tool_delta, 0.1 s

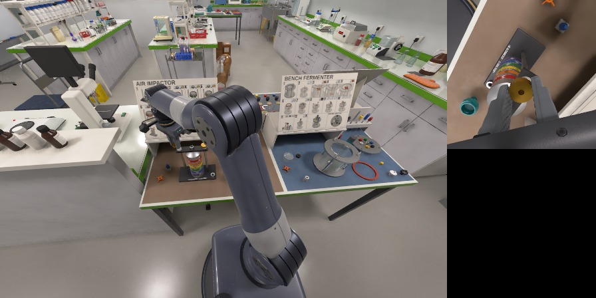R -211 480 446, 0 100 -1, -82 0 57, 26. Base. Head -6 49. Camera 751, 0 75 66, 100 0 0

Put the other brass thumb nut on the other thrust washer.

R496500503500500500491 B500500500
